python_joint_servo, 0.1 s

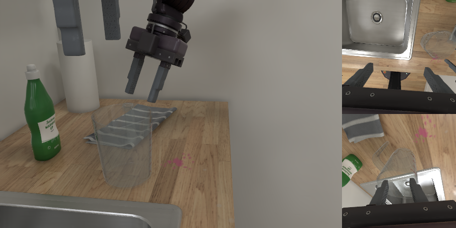R joints 87 65 -79 112 -73 0 66, 517 -217 177, 31 29 -91, -91 35 -20, 45. L joints 135 0 -120 75 -75 50 160, 512 -6 315, 0 0 -100, 0 -100 0, 110. Torso joints 811. Camera 361 350 360, 16 -92 -37, -99 -16 -3
right.servo_j([1.514, 1.131, -1.382, 1.947, -1.270, -0.008, 1.145])
right.gripper.move(0.045)
left.servo_j([2.351, 0.003, -2.101, 1.313, -1.305, 0.879, 2.785])
left.gripper.move(0.110)
torso.move(0.811)

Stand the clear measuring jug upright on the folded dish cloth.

right.servo_j([1.489, 1.121, -1.383, 1.989, -1.178, 0.073, 1.218])
left.servo_j([2.352, 0.002, -2.101, 1.311, -1.306, 0.881, 2.783])
